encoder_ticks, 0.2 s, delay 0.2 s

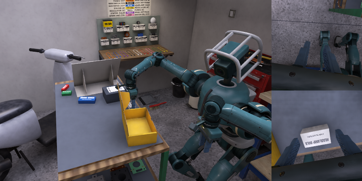R joints 123 56 -121 96 -72 85 -145, 470 -318 900, 0 0 -100, 0 -100 0, 79. L joints 137 60 -108 120 -59 98 -130, 339 242 998, 0 0 -100, -16 -99 0, 30. Torso joints 255. Base. Camera 822 690 1596, -31 -82 -49, -94 35 1
3452,2680,669,3143,1230,3021,395,79,3604,2727,818,3418,1378,3166,568,30,255,0,0,2048

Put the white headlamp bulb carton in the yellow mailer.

3431,2686,664,3156,1214,2997,401,77,3604,2728,818,3418,1378,3166,568,30,255,0,0,2048
